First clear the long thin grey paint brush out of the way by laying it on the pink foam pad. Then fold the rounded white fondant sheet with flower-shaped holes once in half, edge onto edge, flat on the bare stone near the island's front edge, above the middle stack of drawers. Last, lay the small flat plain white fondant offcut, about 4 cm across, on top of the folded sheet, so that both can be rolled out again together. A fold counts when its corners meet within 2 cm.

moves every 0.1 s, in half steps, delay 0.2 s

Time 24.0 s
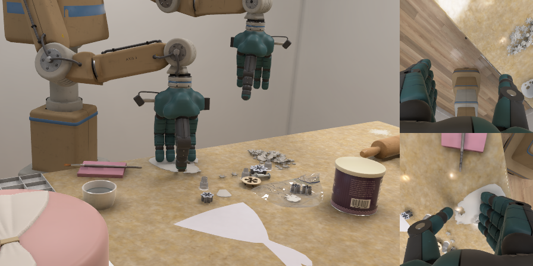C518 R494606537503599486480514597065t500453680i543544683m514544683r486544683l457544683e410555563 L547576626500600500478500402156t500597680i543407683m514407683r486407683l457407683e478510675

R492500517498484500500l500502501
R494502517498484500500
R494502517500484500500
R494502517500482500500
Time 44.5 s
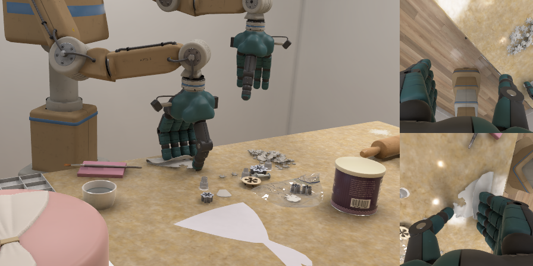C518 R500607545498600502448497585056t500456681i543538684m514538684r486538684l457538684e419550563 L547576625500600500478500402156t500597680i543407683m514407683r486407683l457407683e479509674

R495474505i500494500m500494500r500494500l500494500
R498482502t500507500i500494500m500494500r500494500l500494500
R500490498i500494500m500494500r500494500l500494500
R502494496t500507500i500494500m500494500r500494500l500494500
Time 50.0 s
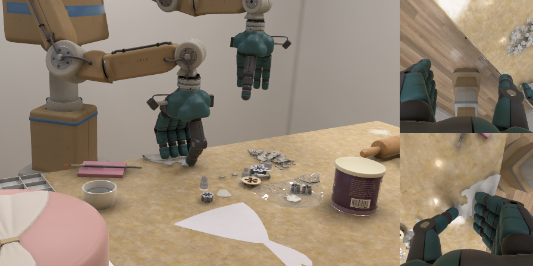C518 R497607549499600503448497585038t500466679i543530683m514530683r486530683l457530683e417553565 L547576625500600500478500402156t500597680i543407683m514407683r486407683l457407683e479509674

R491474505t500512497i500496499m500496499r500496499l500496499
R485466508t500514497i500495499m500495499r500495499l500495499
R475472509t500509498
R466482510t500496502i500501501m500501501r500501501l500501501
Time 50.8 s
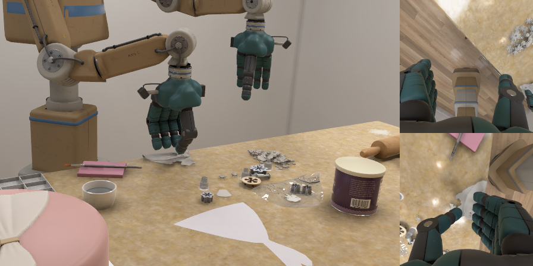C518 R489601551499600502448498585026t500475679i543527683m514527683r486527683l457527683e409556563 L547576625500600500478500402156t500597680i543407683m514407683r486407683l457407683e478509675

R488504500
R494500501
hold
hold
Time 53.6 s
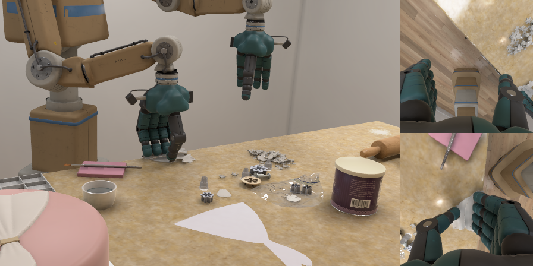C518 R484606553502600497448504585029t500471680i543526684m514526684r486526684l457526684e403560568 L547576625500600500478500402156t500597680i543407683m514407683r486407683l457407683e479509674

R488502517r500502500
R488502517498500500500
R490502515496500498500
R490502513494500497500
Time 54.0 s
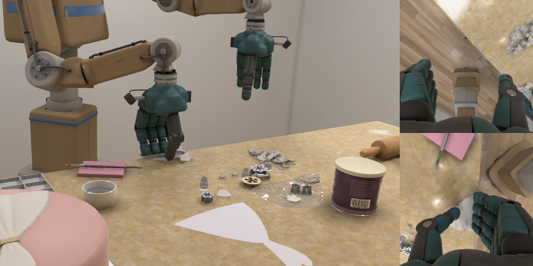C518 R483607556502600497447504585030t500471680i543527683m514527683r486527683l457527683e401561569 L547576626500600500478500402156t500597680i543407683m514407683r486407683l457407683e479509674

R493502509494500497500
R495500505496500498500l500500501
R496500503l500499500
hold
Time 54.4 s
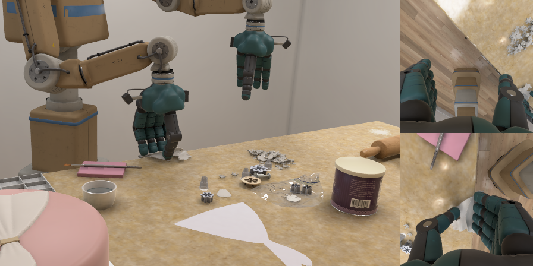C518 R482607557504600494448507585030t500471680i543527684m514527684r486527684l457527684e399563572 L547576626500600500478500402156t500597680i543407683m514407683r486407683l457407683e479509674

hold
R497498506496500498500t500502500i500498500m500498500r500498500l500497500
R495498507i500499500m500499500r500499500l500499500
R495498509494500497500t500505499i500498500m500498500r500498500l500498500
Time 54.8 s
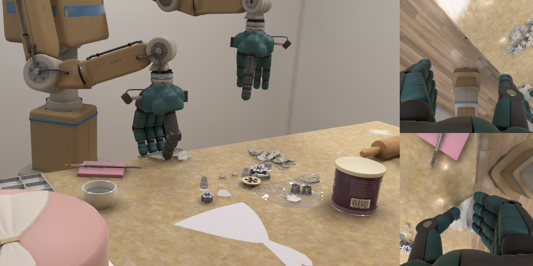C518 R482607557504600493448508585030t500471680i543527684m514527684r486527684l457527684e399564573 L547576625500600500478500402156t500597680i543407683m514407683r486407683l457407683e479509674

R495498509494500497500t500508498i500497499m500497499r500497499l500497499
R495498509493500495500
R495496509489500493500t500506498i500497499m500497499r500497499l500497499
R493496509483500490500i500498500m500498500r500498500l500498500
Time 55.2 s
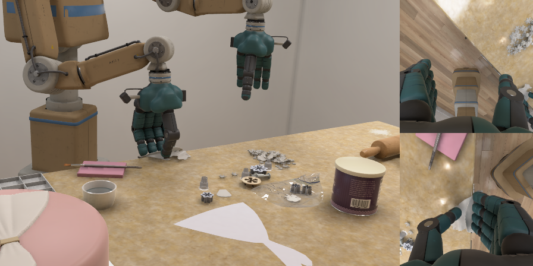C518 R481607558507599489448513584021t500477679i543524683m514524683r486524683l457524683e397565577 L547576625500600500478500402156t500597680i543407683m514407683r486407683l457407683e479509674

R493496511477500487500i500498500m500498500r500498500l500498500
R495494509478500485500t500502500
R495494507479500487500
R498496504487500492500t500502500i500499500m500499500r500499500l500499500
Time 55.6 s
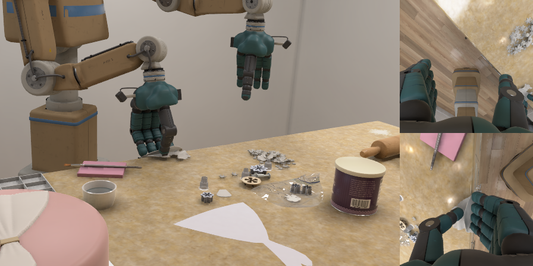C518 R480607560517595474450531581016t500480678i543522683m514522683r486522683l457522683e391570589 L547576626500600500478500402156t500597680i543407683m514407683r486407683l457407683e479509674

Ri500498500r500498500l500498500
Rt500502500m500498500
hold
Ri500498500r500498500l500498500
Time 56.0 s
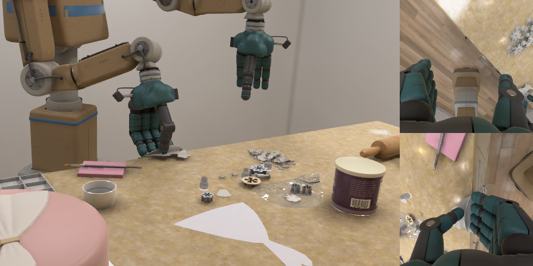C518 R480607560519594471451535580014t500482678i543521683m514521683r486521683l457521683e389571594 L547576626500600500478500402156t500597680i543407683m514407683r486407683l457407683e479508674

Rt500502500m500498500
Ri500498500r500498500l500498500
Ri500498500m500498500r500498500l500498500
Rt500502500i500497500m500497500r500497500l500497500
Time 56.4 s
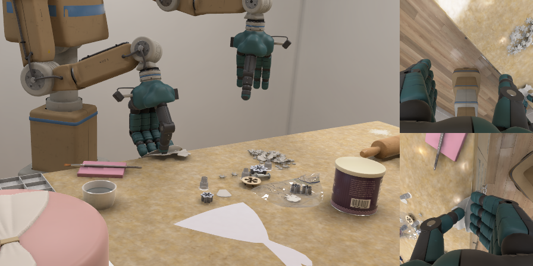C518 R480607560519594471451535580012t500483678i543521683m514521683r486521683l457521683e389571594 L547575626500600500478500402156t500597680i543407683m514407683r486407683l457407683e479509674

hold
Ri500497499m500497499r500497499l500497499
Rt500502499i500497499m500497499r500497499l500497499
R500496500500500500500
R500498500504500502500
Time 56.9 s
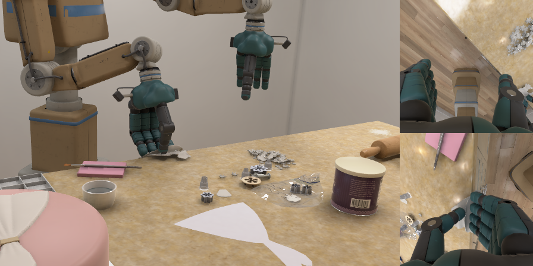C518 R480607560518594471451535580010t500484678i543519683m514519683r486519683l457519683e389571594 L547576626500600500478500402156t500597680i543407683m514407683r486407683l457407683e479508674

R500500500509500507500t500502500
R500500500513500510500
R498502500515500510500
R498502500517500510500i500498500m500498500r500498500l500498500
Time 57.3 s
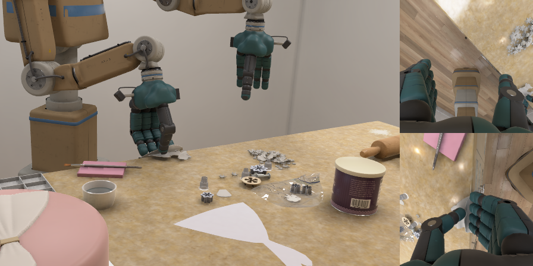C518 R480607560514596476449528582007t500485678i543518683m514518683r486518683l457518683e392569589 L547575626500600500478500402156t500597680i543407683m514407683r486407683l457407683e479508674

R498502502517500510500 L493496507
R498500502513500508500
R498500502509500505500t500502500
Ri500499500m500498500r500499500l500498500
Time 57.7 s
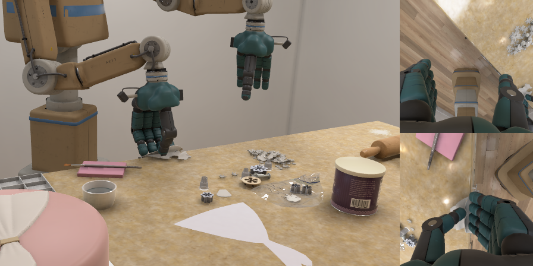C518 R480608560508599487448515584006t500485678i543517683m514517683r486517683l457517683e396567580 L547576625500600500478500402156t500597680i543407683m514407683r486407683l457407683e479508674

R496498501
Rt500502500i500498500r500498500
hold
Rt500504499i500497499m500497499r500497499l500497499
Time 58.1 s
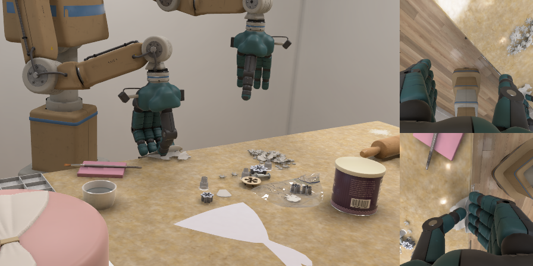C518 R480608560507599489448513584004t500486678i543516683m514516683r486516683l457516683e396566578 L547576626500600500478500402156t500597680i543407683m514407683r486407683l457407683e479508674

R498500502502500500500t500506498i500497499m500496499r500496499l500496499
Ri500496499
R500498500
R500496500502500500500t500505498m500497499r500497499l500497499
R500494498
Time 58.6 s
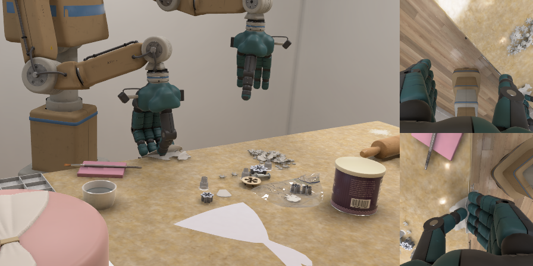C518 R480608560506599490448512585000t500489678i543514683m514515683r486515683l457514683e396566578 L547576626500600500478500402156t500597680i543407683m514407683r486407683l457407683e479508674

R500492498i500497499m500497499r500497499l500497499
R500484498500500500500
R500476498t500503499
R502470496
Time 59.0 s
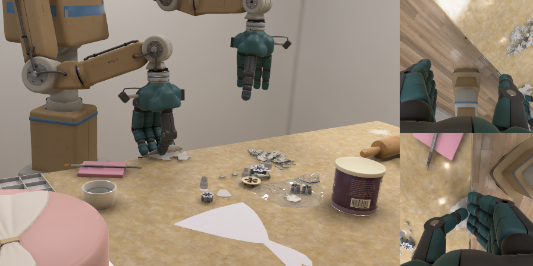C518 R480606559506599491448511585000t500490677i543513683m514513683r486513683l457513683e397565576 L547576625500600500478500402156t500597680i543407683m514407683r486407683l457407683e479508674

R505466495
R507464491i500498499m500498499r500498499l500498499
R507462489t500503499
R508464487
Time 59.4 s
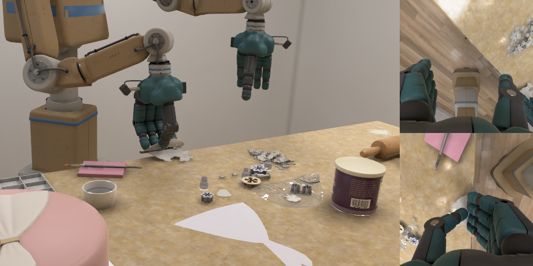C518 R482600557506599491448511585000t500491677i543513682m514513682r486513682l457513682e399563572 L547576625500600500478500402156t500597680i543407683m514407683r486407683l457407683e479509674

R506468487
R505478491
R505484495 L491494507
hold
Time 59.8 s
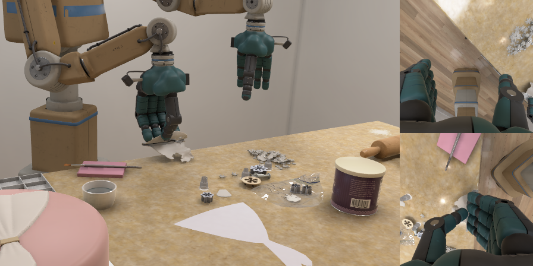C518 R484594554506599491448511585000t500491677i543513682m514513682r486513682l457513682e402560567 L547576625500600500478500402156t500597680i543407683m514407683r486407683l457407683e479509674

R498494502
hold
R498496502
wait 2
R502494502508506499500
R508490501517516496500
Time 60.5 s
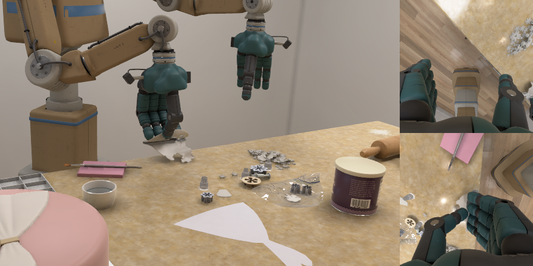C518 R484593553506599491448510585000t500491677i543513682m514513682r486513682l457513682e403559566 L547575625500600500478500402156t500597680i543407683m514407683r486407683l457407683e479508674

R517486496529528494500
R521484495541538491500
R523484493548544488500
R523482495550546486500
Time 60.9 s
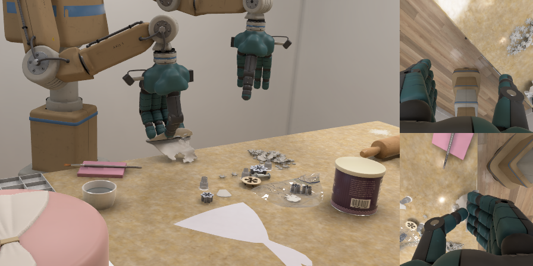C518 R487592553509599506461498592000t500491677i543513682m514513682r486513682l457513682e402553555 L547575625500600500478500402156t500597680i543407683m514407683r486407683l457407683e479508674

R523482497550546486500
R525482497550546486500
R525484497550546486500
R523486497550546486500
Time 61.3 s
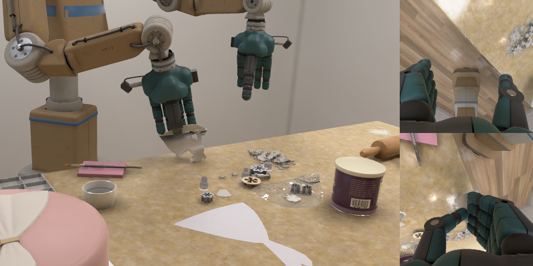C518 R493589552524590536492465593000t500491677i543513682m514513682r486513682l457513682e395546544 L547575625500600500478500402156t500597680i543407683m514407683r486407683l457407683e479509675

R523486497550546486500
R523490497550548488500
R522494499548548488500
R522498501548546486500
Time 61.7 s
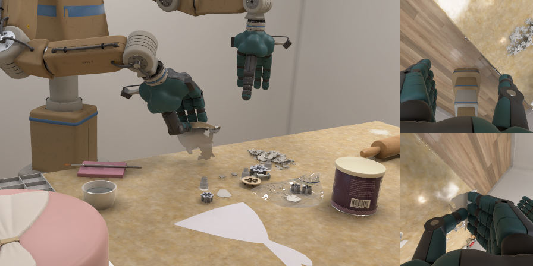C518 R499587552547570554517433572000t500491677i543513682m514513682r486513682l457513682e386545541 L547576625500600500478500402156t500597680i543407683m514407683r486407683l457407683e479509675

R522502501548546486500
R522502503546544488500
R516500502536534490500
R510500503523524493500
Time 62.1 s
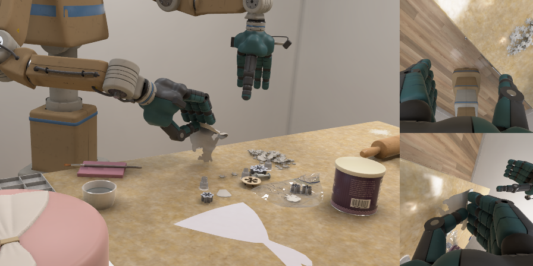C518 R505587551573542554529410531000t500491677i543513682m514513682r486513682l457513682e378550545 L547575625500600500478500402156t500597680i543407683m514407683r486407683l457407683e479509675

R504498502511512495500
hold
hold
hold
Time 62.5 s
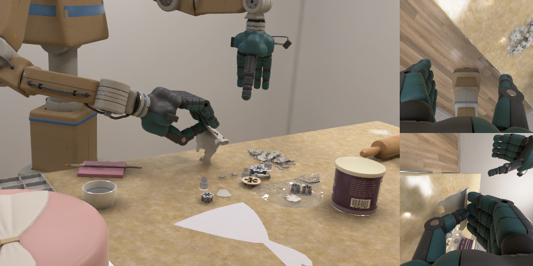C518 R507587551580534550529406518000t500491677i543513682m514513682r486513682l457513682e376552548 L547575626500600500478500402156t500597680i543407683m514407683r486407683l457407683e479508675

R496500501505500493500
R492506501510502483500
R486512496510502481500
R481512492508500483500
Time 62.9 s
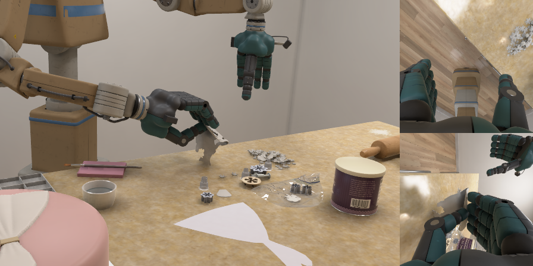C518 R506588551582528551524404514000t500491677i543513682m514513682r486513682l457513682e376553549 L547575625500600500478500402156t500597680i543407683m514407683r486407683l457407683e479508675

R475510489505500489500
R472506486
R470504486500500502500
R472502486497500506500
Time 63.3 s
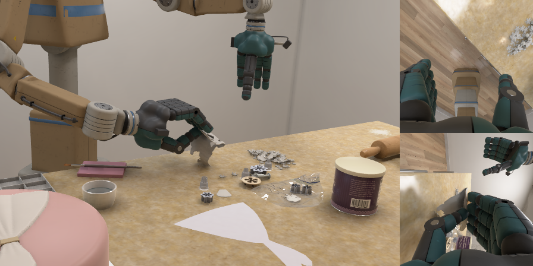C518 R502591548584518552515402510000t500491677i543513682m514513682r486513682l457513682e374554550 L547576625500600500478500402156t500597680i543407683m514407683r486407683l457407683e479508675

R473502489493500509500
R475502489492500513500
R485500494495500509500
hold
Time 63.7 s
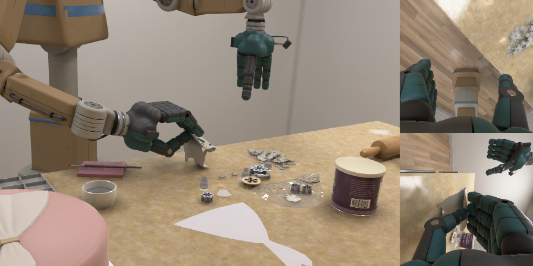C518 R496592544582526551522403514000t500491677i543513682m514513682r486513682l457513682e369551548 L547575625500600500478500402156t500597680i543407683m514407683r486407683l457407683e479508675

hold
hold
R486498498
R471500490
R463502487
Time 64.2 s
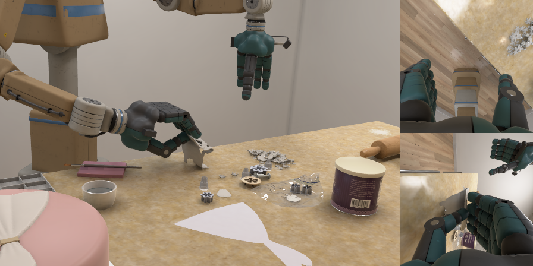C518 R496593544582527550523404514000t500491677i543513682m514513682r486513682l457513682e368550547 L547575625500600500478500402156t500597680i543407683m514407683r486407683l457407683e479508675

R463502487
R463502489498500502500
R467500490498500504500
R480498495
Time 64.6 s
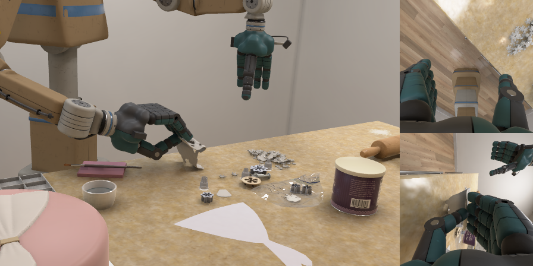C518 R488594541582528550524404515000t500491677i543513682m514513682r486513682l457513682e363548545 L547575625500600500478500402156t500597680i543407683m514407683r486407683l457407683e479508675

hold
hold
R490498499493498509500
R478502495488498519500
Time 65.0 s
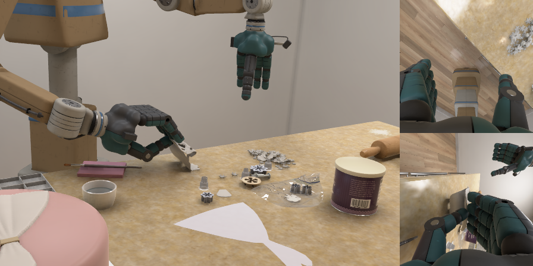C518 R485594539581529550525404515000t500491677i543513682m514513682r486513682l457513682e361547545 L547575626500600500478500402156t500597680i543407683m514407683r486407683l457407683e479508675

R472504494485500524500
R472508496482500528500
R478508499482498530500
R482510500482500530500
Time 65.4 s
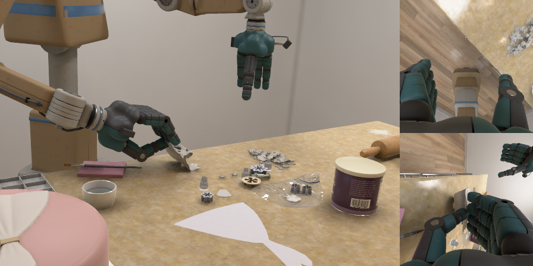C518 R481596538576545547538411524000t500491677i543513682m514513682r486513682l457513682e357542541 L547575625500600500478500402156t500597680i543407683m514407683r486407683l457407683e479508675

R486510500480500532500
R488512502480500532500
R492512503480500532500
R496514501480498532500
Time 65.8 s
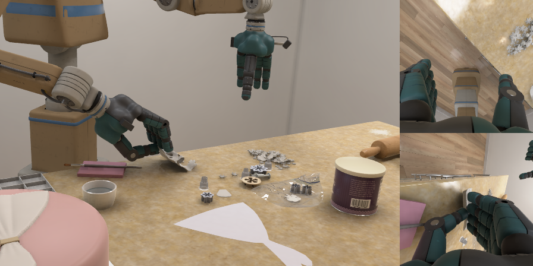C518 R477600537563567539557426536000t500491677i543513682m514513682r486513682l457513682e358540538 L547576626500600500478500402156t500597680i543407683m514407683r486407683l457407683e479508675

R500512502480498532500
R501508504482500530500
R499502504488500519500
hold
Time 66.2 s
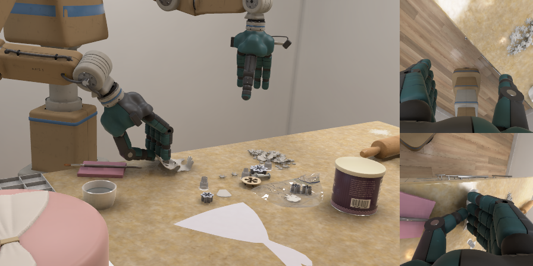C518 R476604537545585528572447545000t500491677i543513682m514513682r486513682l457513682e367543540 L547575625500600500478500402156t500597680i543407683m514407683r486407683l457407683e479508675

hold
hold
R500496502500502502500i500498500m500498500r500498500l500498500
R499496504498502504500t500499500i500499500m500499500r500499500l500499500
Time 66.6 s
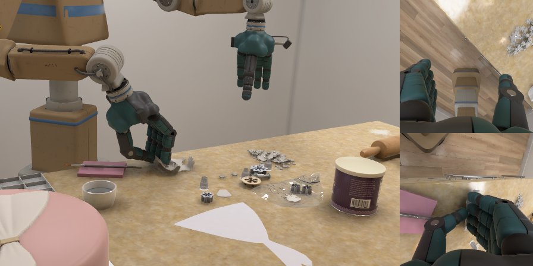C518 R476604537540588525575453547000t500491677i543513682m514513682r486513682l457513682e368544540 L547575625500600500478500402156t500597680i543407683m514407683r486407683l457407683e479508675

R499494504497500506500t500492502i500505501m500505501r500505501l500505501
R498492504495500507500t500490503i500504501m500504501r500504501l500504501
R496490501493500509500t500485503i500509501m500509501r500509501l500509501
R494488501493500511500t500493502i500503501m500503501r500503501l500503501
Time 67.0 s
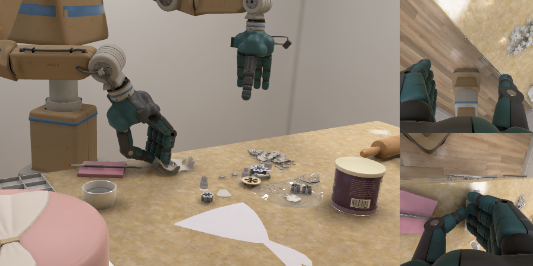C518 R476604537537590523577456547001t500488678i543514683m514514683r486514683l457514683e370545541 L547576626500600500478500402156t500597680i543407683m514407683r486407683l457407683e479508675

R496484499492500515500t500490501i500507500m500507500r500507500l500507500
R498478502490500519500t500491500i500507500m500507500r500507500l500507500
R501472504487500523500
R505466507485500524500t500498500i500501500m500501500r500501500l500501500
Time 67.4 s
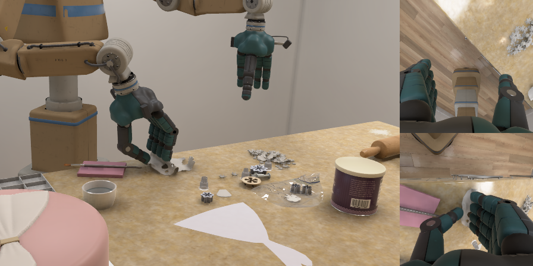C518 R475602537526595517581469550022t500475680i543523684m514523684r486523684l457523684e376546541 L547575625500600500478500402156t500597680i543407683m514407683r486407683l457407683e479508675

R515468508485500524500t500498500i500501500m500501500r500501500l500501500
R527472513485498522500t500501500i500499500m500499500r500499500l500499500
R538484517487500521500
R544494518488500519500t500501500
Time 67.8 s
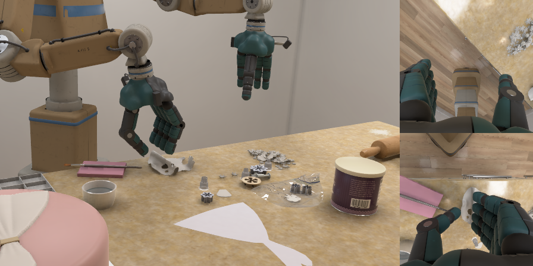C518 R478597537512599508584486552027t500472680i543525684m514525684r486525684l457525684e391549546 L547575625500600500478500402156t500597680i543407683m514407683r486407683l457407683e479508675

R536504515492500513500t500503500i500499500m500499500r500499500l500499500
R523506511495500505500t500501500
R507504505
R501498504498500500500t500499500
